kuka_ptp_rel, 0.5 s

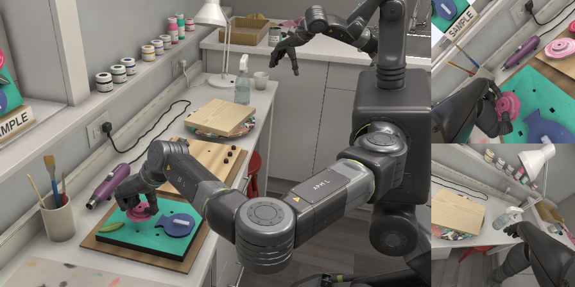R joints 94 95 -57 125 -105 92 -124, 390 -446 985, 0 1 -100, 88 -48 0, 96, tips 15 -12 123, 21 106 124, 4 106 125, -13 107 122, -28 104 102. L joints 95 63 -87 100 65 -60 41, 580 319 841, -1 0 -100, -100 5 1, 18, tips 17 -24 107, 18 -68 108, 7 -45 63, -11 -43 56, -22 -42 51. Torso joints 181. Base. Camera 129 1005 1500, 30 -81 -50, -94 -34 1

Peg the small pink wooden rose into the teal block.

L: PTP_REL {A1 -2.79, A2 1.08, A3 -0.44, A4 -1.65, A5 -0.76, A6 3.65, A7 -1.62}
L: GRIP(2.6)
